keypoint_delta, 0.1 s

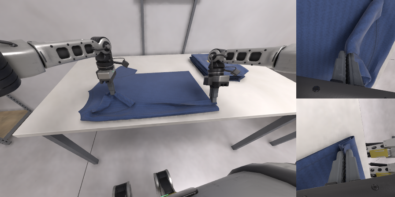R 330 365 345, 4 84 -55, 6 -55 -83, 4. L -180 337 374, 2 98 -19, 8 -19 -98, 3. Base. Head -14 46. Camera 404, 0 72 70, 100 0 0

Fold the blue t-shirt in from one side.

R500505507501496493500500501 L499515513500502510500499501 E500499
